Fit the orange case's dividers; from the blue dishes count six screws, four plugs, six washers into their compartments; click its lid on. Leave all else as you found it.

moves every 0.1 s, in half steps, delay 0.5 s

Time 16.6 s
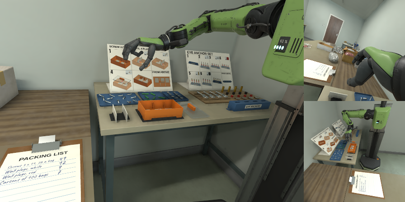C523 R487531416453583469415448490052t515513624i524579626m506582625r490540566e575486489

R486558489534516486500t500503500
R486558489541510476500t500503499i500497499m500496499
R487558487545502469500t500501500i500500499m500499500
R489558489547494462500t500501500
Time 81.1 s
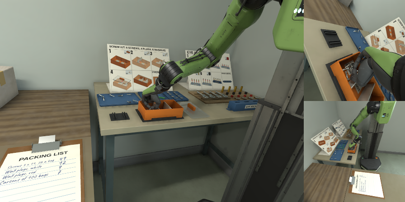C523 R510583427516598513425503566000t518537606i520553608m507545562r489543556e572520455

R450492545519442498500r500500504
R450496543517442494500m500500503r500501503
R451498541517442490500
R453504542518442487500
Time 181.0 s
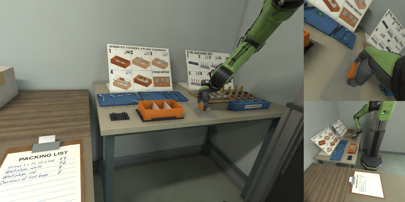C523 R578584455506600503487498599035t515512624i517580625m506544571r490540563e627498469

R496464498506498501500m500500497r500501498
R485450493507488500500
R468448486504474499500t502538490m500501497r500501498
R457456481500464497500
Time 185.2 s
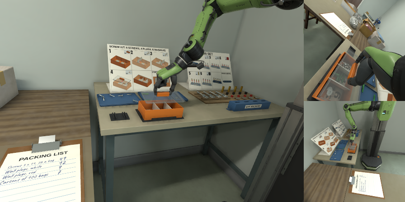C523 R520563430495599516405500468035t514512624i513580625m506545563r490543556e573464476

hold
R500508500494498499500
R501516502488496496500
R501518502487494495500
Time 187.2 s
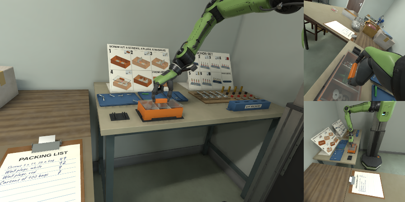C523 R519571430501600493406499465035t513512624i513580625m506545563r490543556e576469477

R501504504494500499500
R501506504492500499500
R502508506491500497500
R502506506493500497500
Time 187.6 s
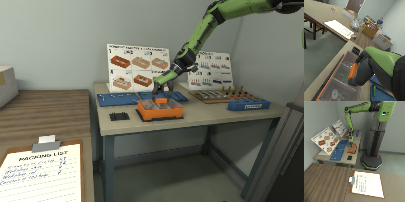C523 R519571430498600496406497465035t512512624i513580625m506545563r490543556e578471478

R501504504497500500500
hold
hold
R502506503498500504500
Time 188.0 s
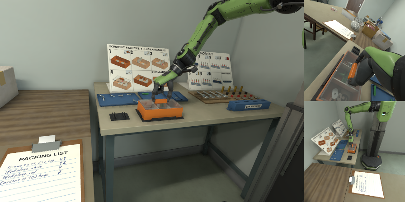C523 R519572431499600493406497465035t513512624i513580625m506545563r490543556e579472478

R503510505496500505500
R506510505498500504500
R506512505501500504500t503537490
R505514507500500503500
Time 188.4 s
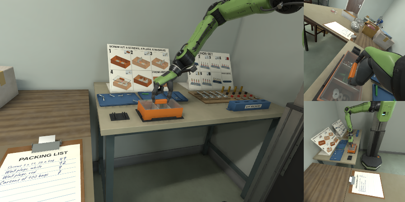C523 R519572431500600491406497465035t513513624i513581625m506545563r490543556e579472478

R505512507496500501500t505536490
R504512509489500498500
R502512510486500498500
R500506507495500496500
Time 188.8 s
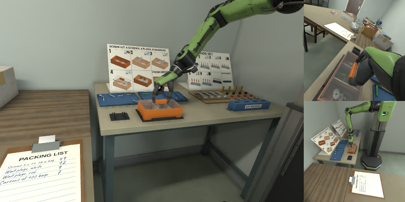C523 R519573431498600490406494465034t513514624i513582625m506545563r490543556e582474479

R500502503506500498500
R500498497516502501500
R502494496521502505500
R502492496515500504500
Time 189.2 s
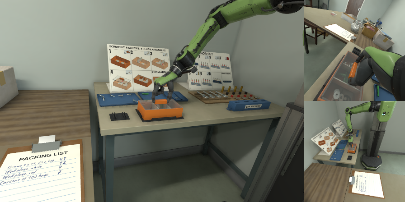C523 R519573431499599486406494465034t513514624i513582625m506545563r490543556e582475479

R502494496507500503500
R500496497
R502498499501500502500
R500498500
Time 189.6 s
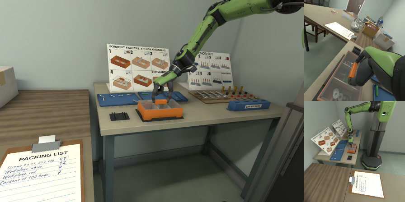C523 R519572431500600492406497465034t514513624i513581625m506545563r490543556e579472478

hold
hold
hold
hold
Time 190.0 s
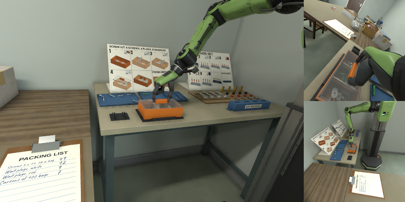C523 R519572431498600497406497465035t514513624i513581625m506545563r490543556e579472478

R500502500493500497500
R500504503488500496500
R500504503489500498500
R500504503493502500500t501529495i505470494
R500502503497502500500t500510499i502490499
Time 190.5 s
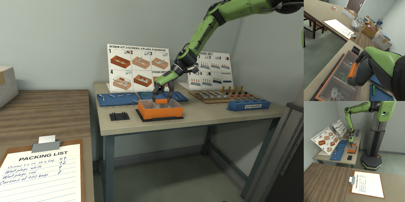C523 R519572431497600498407497465035t514513624i513581625m506545563r490543556e579472478

R498500501502500499500t500499500i500501500
R500500500504500499500t500498500i499502500
R500498497506500501500t500497500i499503500
R502492496511502502500t500497500i499504500
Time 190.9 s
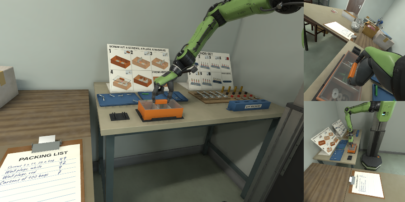C523 R519572431499600491406496465035t514513624i513581625m506545563r490543556e580473478

R499484496518506502500t500488500i500511500m500499505r500498504
R499474491525508504500t500490500i501509500m500498507r500499505
R498464490529508507500i502506500m500498508r500499505
R495454493530510511500t501499500i502501500m500500506r500499505
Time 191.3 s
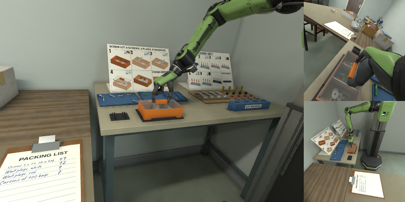C523 R519572431499600493406497465039t515510624i513584625m506545563r490543556e579472478

R493448497530510515500m500501504r500499505
R490442502527512518500t500501500m500501503r500499504
R486438508524516517500
R481436511521518520500
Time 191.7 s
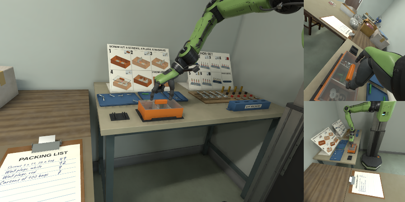C523 R519568430497600507405499469053t515500624i513593625m506543568r490542560e576469477

R476436512517518520500
R475444513513514518500
R476456512508510514500
R483476507504506509500
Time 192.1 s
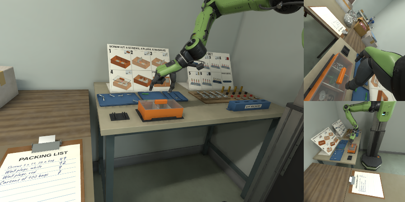C523 R517557431488595527403494477053t515500624i515594626m506543574r490541565e571465476

hold
hold
hold
hold
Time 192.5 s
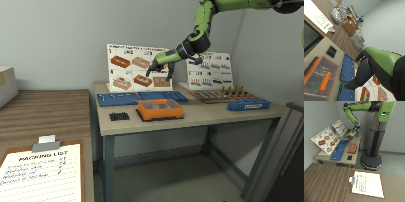C523 R512544434479589539402483486053t515500624i515594626m506543574r490541566e567461474

hold
hold
hold
hold
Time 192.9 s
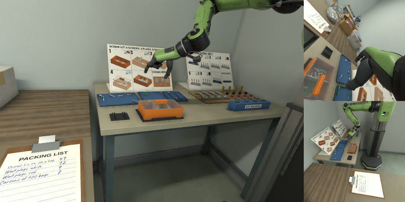C523 R510542435477589541403481488053t515500624i515594626m506543574r490541566e568461474

hold
hold
hold
hold
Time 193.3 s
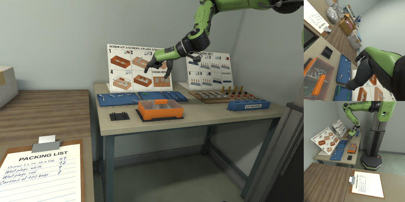C523 R510542435477589541403481488053t515500624i515594626m506543574r490541566e568461474

hold
hold
hold
hold
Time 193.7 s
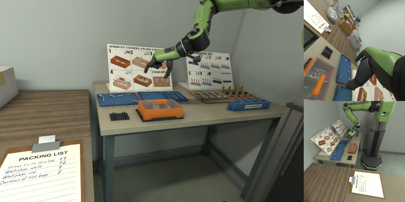C523 R510542434477589541403481488053t515500624i515594626m506543574r490541566e568461474

done
